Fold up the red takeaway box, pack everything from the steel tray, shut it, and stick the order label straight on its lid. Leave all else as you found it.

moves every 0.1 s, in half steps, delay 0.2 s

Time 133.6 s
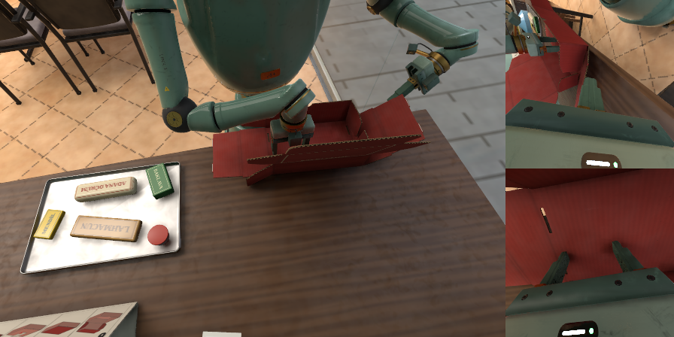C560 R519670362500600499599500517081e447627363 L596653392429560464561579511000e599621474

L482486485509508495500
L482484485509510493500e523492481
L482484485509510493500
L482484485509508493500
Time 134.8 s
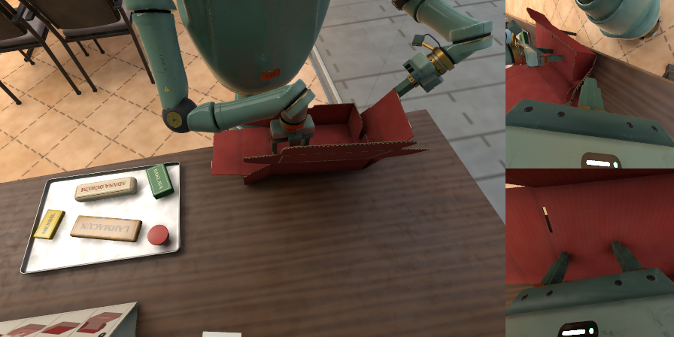C560 R519670362500600499599500517081e447627363 L588644385435575485574567513000e613612464

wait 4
L498500500
hold
hold
hold
L496498499502502500500
L492494497502504498500
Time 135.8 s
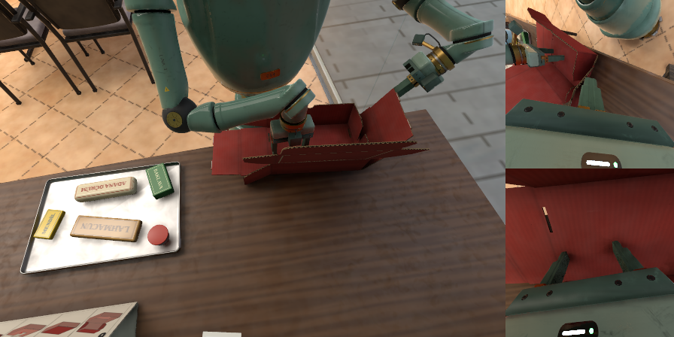C560 R519670362500600499599500517081e447627363 L588643385435574485573567513000e613612464

L491490495501506494500
L487488492501506492500
L483486491501508492500
L483486491501510492500
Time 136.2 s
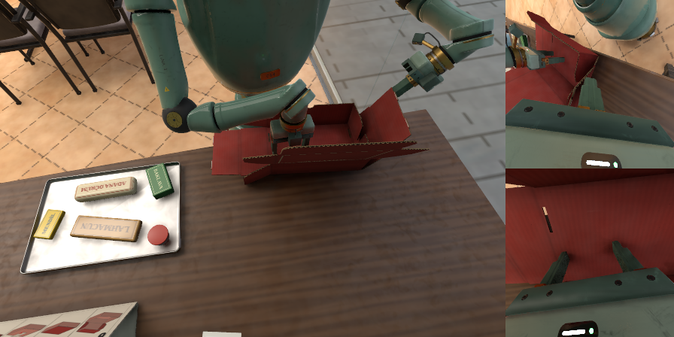C560 R519670362500600499599500517081e447627363 L586642384437577489576564511000e615611462

L481486491503510490500e512494473
L481486493503510490500
L481488493501510490500
L479490495501510490500
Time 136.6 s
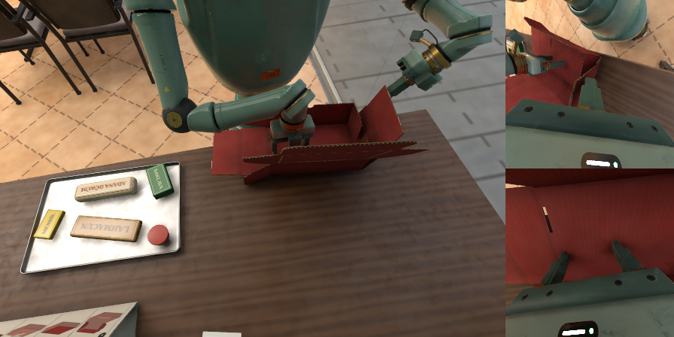C560 R519670362500600499599500517081e447627363 L582639382442581495581558506000e618609456

L479492495503508490500
L477492493503504490500
L477492493501502490500
L479494495499502490500
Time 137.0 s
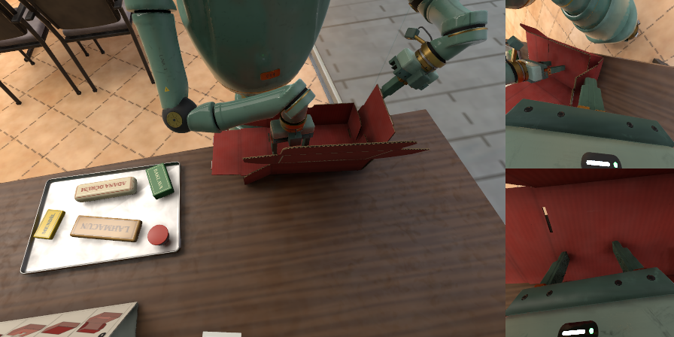C560 R519670362500600499599500517081e447627363 L577637381449586500586551502000e620607450

L479494495502502488500
L477494494502500488500
L475496494501500490500
L475498494501502490500
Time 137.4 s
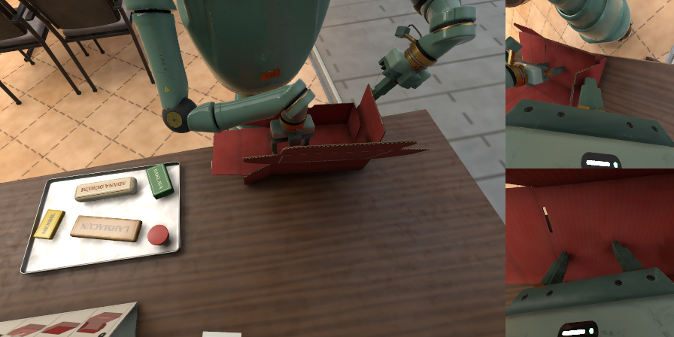C560 R519670362500600499599500517081e447627363 L573636380456590501590544502000e621606446

L477498494501502490500
L480498497501500492500
L486498498501500494500
L488498498501500496500
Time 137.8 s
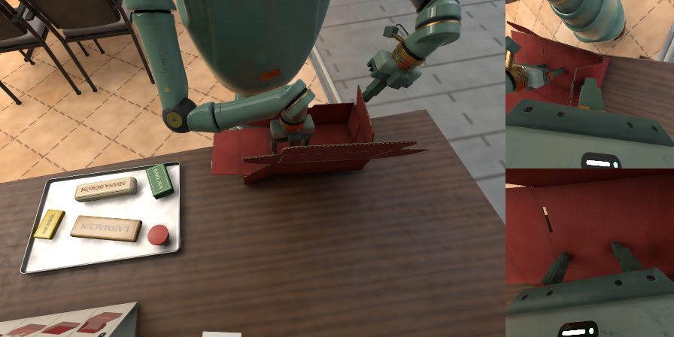C560 R519670362500600499599500517081e447627363 L567636379464593503593536502000e621606438

hold
hold
hold
hold
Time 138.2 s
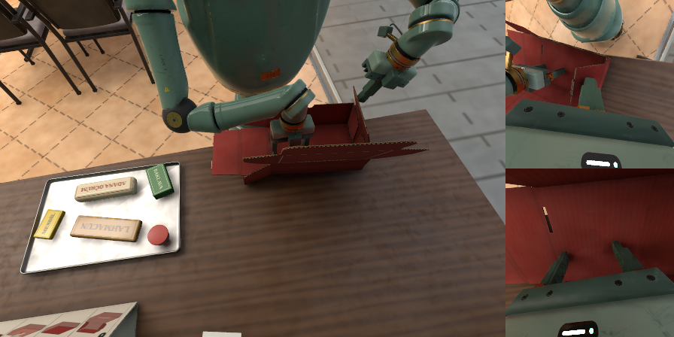C560 R519670362500600499599500517081e447627363 L566635379466594503594534502000e621606436

hold
L496500499500500498500
L492500499499500496500e493508491
L486502498497500491500
L482504497498500490500
L480504497498500488500
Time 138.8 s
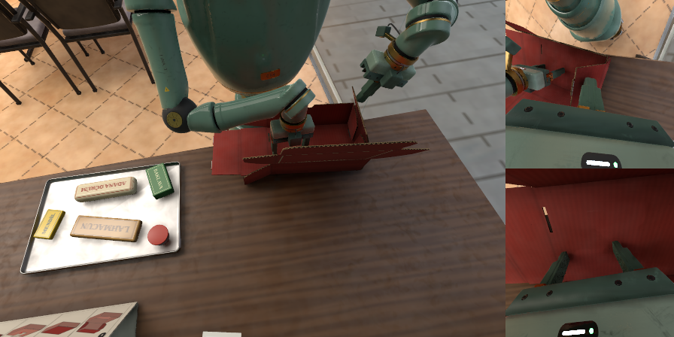C560 R519670362500600499599500517081e447627363 L565636379469595502595531502000e620607434

L479506495498500486500
L479506495498500486500
L481506495498500488500
L480508497498500488500
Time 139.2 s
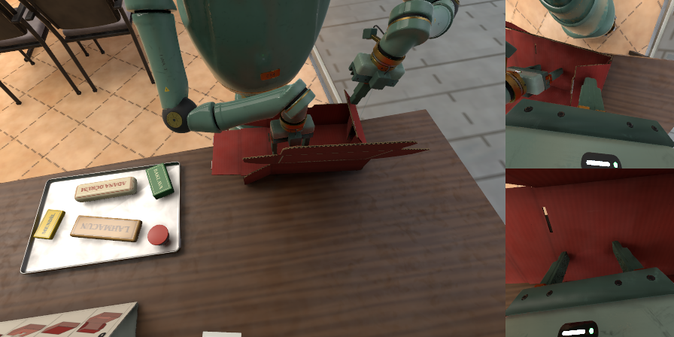C560 R519670362500600499599500517081e447627363 L560637378480598501598520501000e618607428

L478512499500500486500
L480514499500500486500
L482516497500500488500
L484516498499500490500
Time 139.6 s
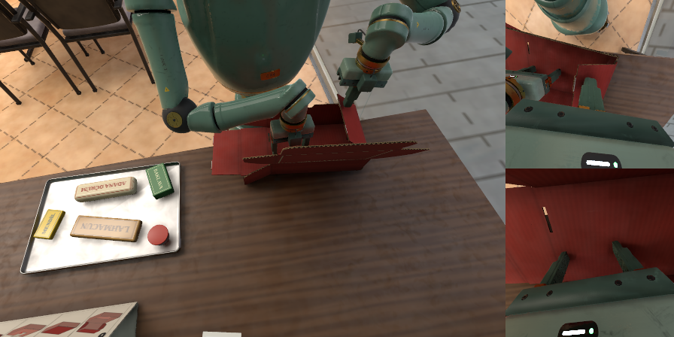C560 R519670362500600499599500517081e447627363 L556639378490600500600510501000e616607420

L484516498501500492500
L486516500501500494500
L490516501501500494500e484514496
L492512501501500496500
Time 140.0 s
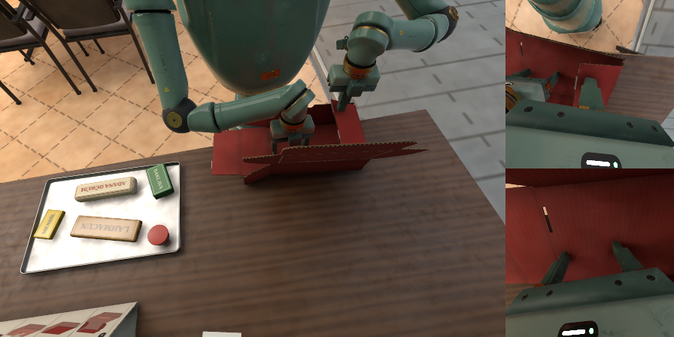C560 R519670362500600499599500517081e447627363 L553643377497600500600503502000e613608415

L494510499500500498500
hold
hold
hold
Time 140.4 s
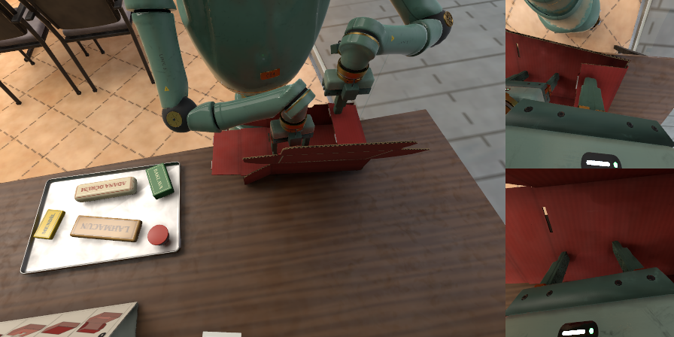C560 R519670362500600499599500517081e447627363 L552645377500600500600500502000e611610415

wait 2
L506502499500500500514
L510504498498500500520
L512504498
L514502498500500498510
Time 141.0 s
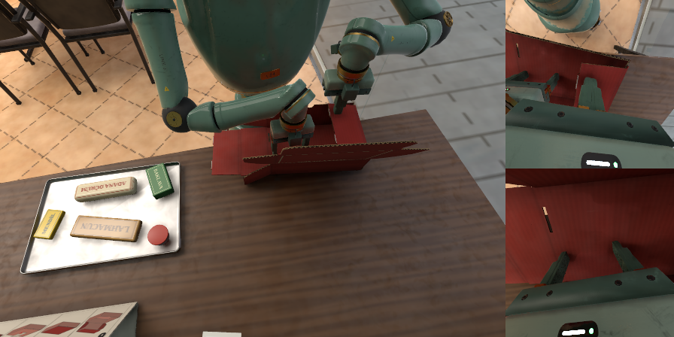C560 R519670362500600499599500517081e447627363 L553645377500600500600500502020e611610416

L516502498
L516504498500498500511
L516504498498498500500
L514504498498500498511
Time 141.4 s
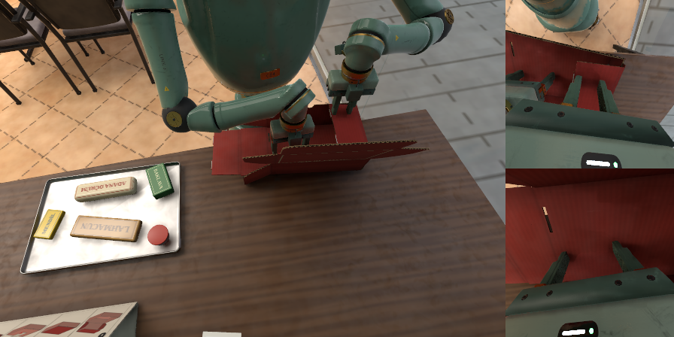C560 R519670362500600499599500517081e447627363 L556645377500600500600500502041e613610419

L514504498
L514504498500500500511
L514504498
L514504500500500498510
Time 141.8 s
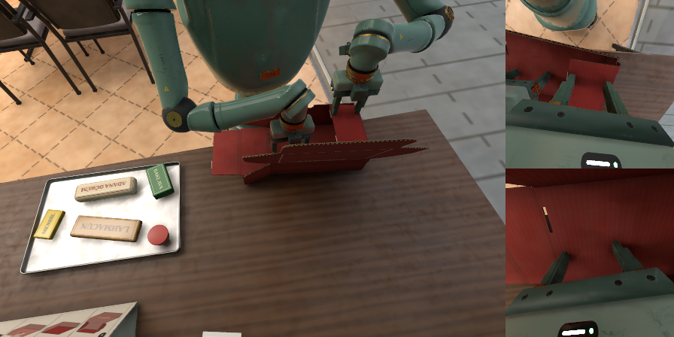C560 R519670362500600499599500517081e447627363 L559646377500600499600500502063e614610421

L516504500
L516506500500500498510
L514506500
L512506500
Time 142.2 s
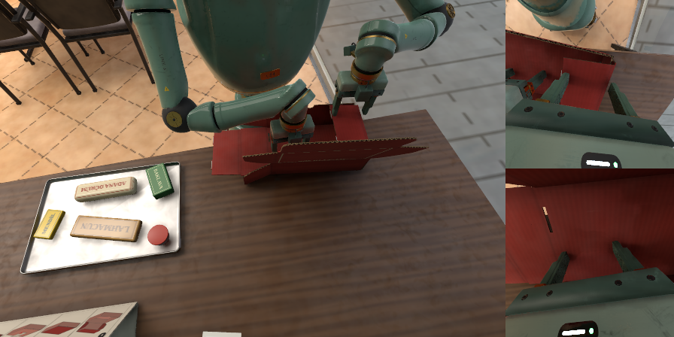C560 R519670362500600499599500517081e447627363 L562647377500600500600500502084e615610424

hold
L504502501
hold
hold
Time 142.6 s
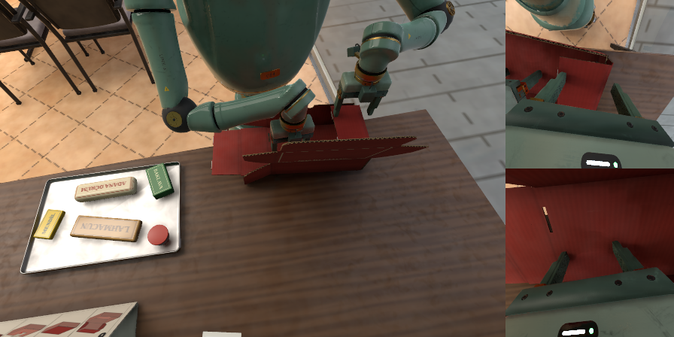C560 R519670362500600499599500517081e447627363 L564647377500600500600500502084e616610425

L502502500500500500500
hold
hold
L500508500500500498503e493512503
L500516500500500498497
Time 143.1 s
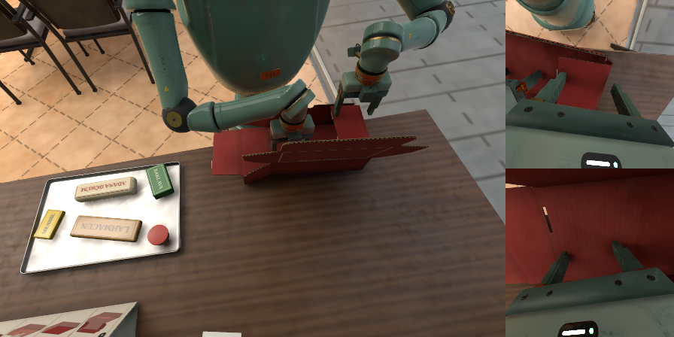C560 R519670362500600499599500517081e447627363 L564647377500600499600500502084e616610425

L502518500
L502518500
L502520500
L502522500500500500495
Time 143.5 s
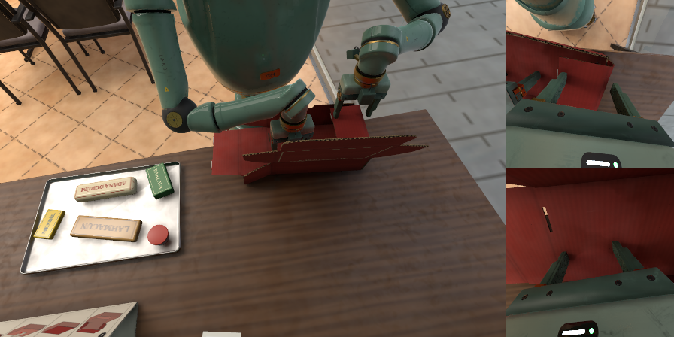C560 R519670362500600499599500517081e447627363 L564650377500600499600500502081e614612427

L500520500
L500518500500500498495
L498518500
L498520500500500500495
